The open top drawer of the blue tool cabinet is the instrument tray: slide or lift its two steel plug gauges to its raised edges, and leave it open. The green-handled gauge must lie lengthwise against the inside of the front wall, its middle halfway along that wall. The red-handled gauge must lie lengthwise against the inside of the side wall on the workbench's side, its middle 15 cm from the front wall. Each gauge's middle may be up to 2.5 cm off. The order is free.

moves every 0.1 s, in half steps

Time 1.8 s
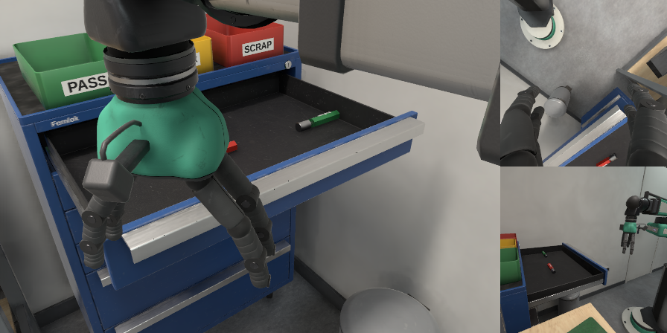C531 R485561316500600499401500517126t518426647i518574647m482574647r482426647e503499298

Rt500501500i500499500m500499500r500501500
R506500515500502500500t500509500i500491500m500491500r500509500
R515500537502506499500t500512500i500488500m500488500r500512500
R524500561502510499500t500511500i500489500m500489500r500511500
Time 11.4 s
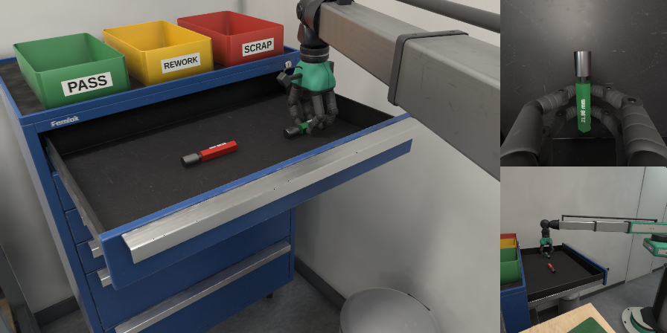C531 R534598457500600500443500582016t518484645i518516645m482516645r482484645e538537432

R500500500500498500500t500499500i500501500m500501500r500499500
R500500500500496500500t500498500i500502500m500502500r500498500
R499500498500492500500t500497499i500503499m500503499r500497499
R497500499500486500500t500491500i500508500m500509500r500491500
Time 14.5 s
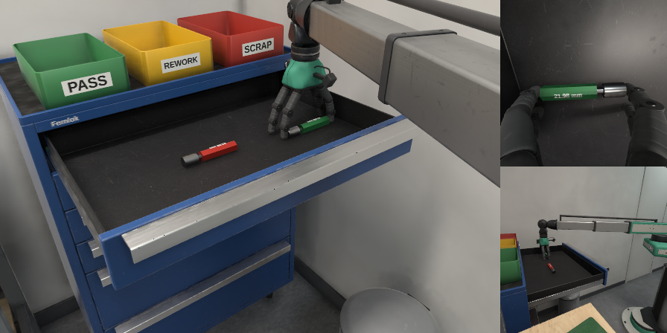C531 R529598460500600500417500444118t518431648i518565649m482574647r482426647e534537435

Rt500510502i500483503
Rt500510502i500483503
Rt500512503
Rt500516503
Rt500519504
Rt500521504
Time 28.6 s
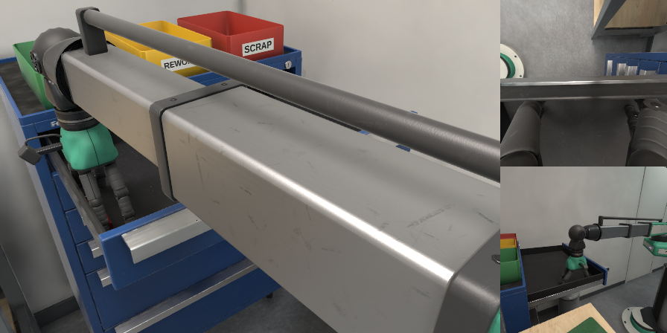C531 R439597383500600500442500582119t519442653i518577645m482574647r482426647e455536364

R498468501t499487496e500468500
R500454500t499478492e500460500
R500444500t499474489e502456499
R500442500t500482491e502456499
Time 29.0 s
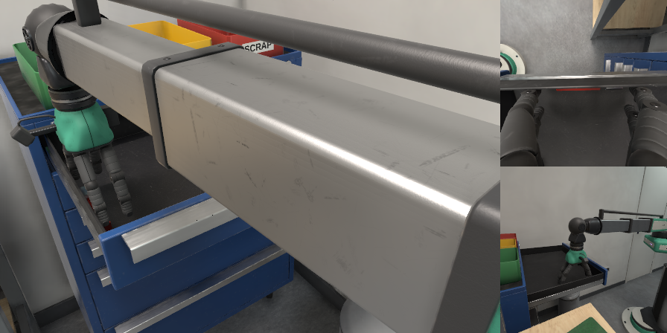C531 R439589384500600500442500582126t518424646i518576645m482574647r482426647e455527364

R500442500t500498499e502456499
R500444500t501505502e502458499
R500518500t501506503e500494500
Rt501502501e500534500
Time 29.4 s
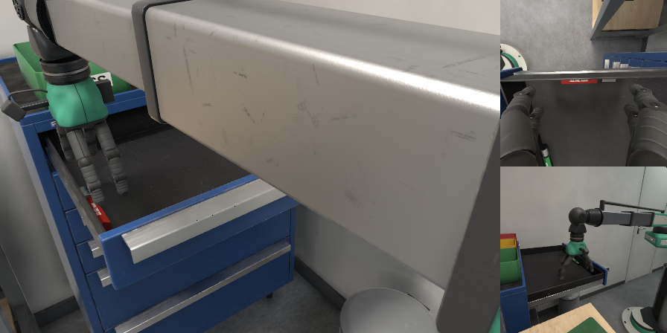C531 R439581383500600500443500582126t518422645i518576645m482574647r482426647e455520364

Rt500499500
Rt500499499
hold
R500494500
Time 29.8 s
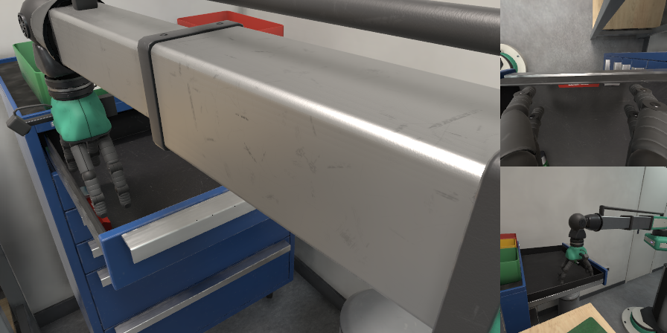C531 R439586384500600500443500582126t519421644i518576645m482574647r482426647e455524364

R500484500e500484500
R500468500e500470500
R500456500e500460500
R500444500e500456500
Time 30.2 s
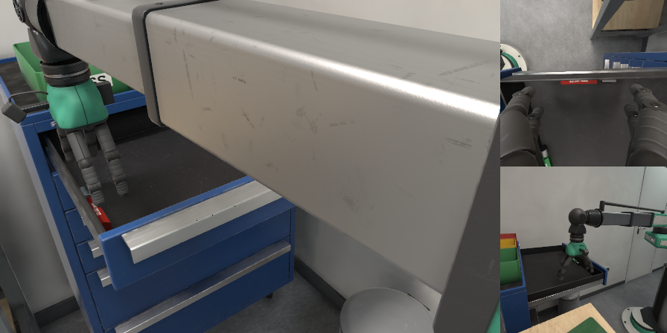C531 R439580384500600500443500582126t519421644i518576645m482574647r482426647e455518364

R500444500e500456500
R500442500e500456500
R500442500e500458500
R500444500e500458500
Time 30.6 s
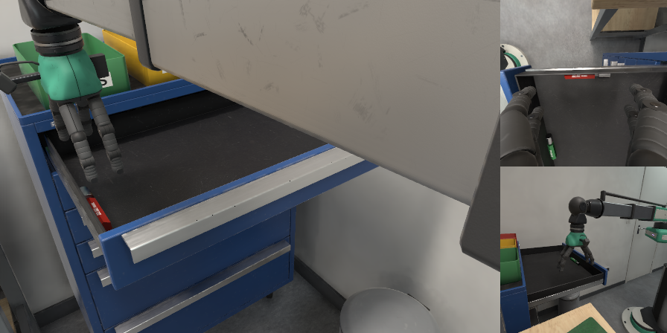C531 R439570384500600500443500582126t519421644i518576645m482574647r482426647e455508364

R500448500e500458500
R500458500e500458500
R500476500e500476500
hold
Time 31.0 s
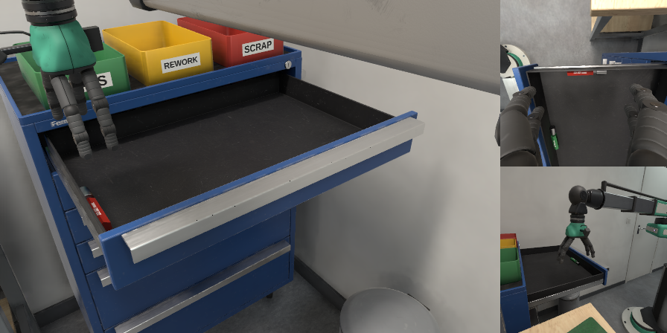C531 R439561384500600500443500582126t519421644i518576645m482574647r482426647e455500364

hold
hold
hold
hold
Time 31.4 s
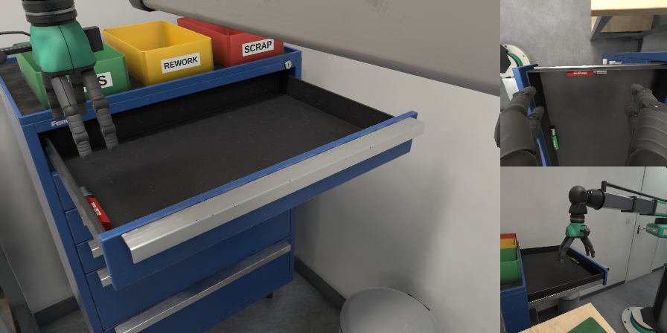C531 R439562384500600500443500582126t519421644i518576645m482574647r482426647e455500364

hold
hold
hold
hold
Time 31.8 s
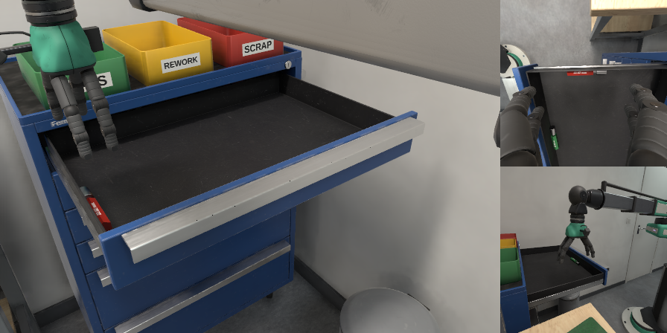C531 R439562384500600500443500582126t519421644i518576645m482574647r482426647e455500364

done
